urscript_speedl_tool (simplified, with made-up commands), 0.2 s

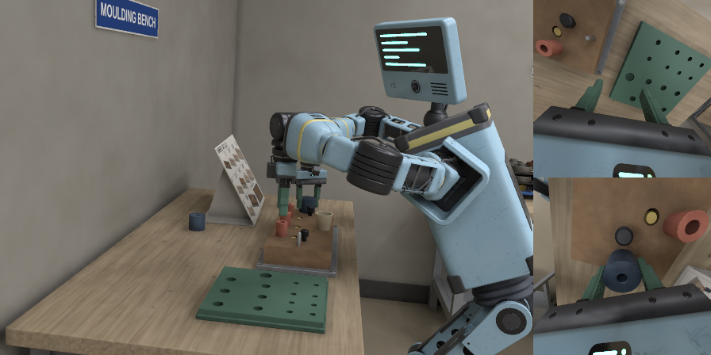R 166 450 1853, 1 100 0, -92 1 -38, 53. L 60 348 1382, 0 100 0, 4 0 -100, 65. Base. Camera 519, 1 19 98, 100 -6 0

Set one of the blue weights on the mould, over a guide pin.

right: speedl(in_tool([0.000, 0.000, 0.010, 0.00, 0.00, 0.00]), a=5)
right: rq_move(99)
left: speedl(in_tool([0.000, 0.000, 0.000, 0.00, 0.00, 0.00]), a=5)
left: rq_move(105)
set_base([0.000, 0.000, 0.00])
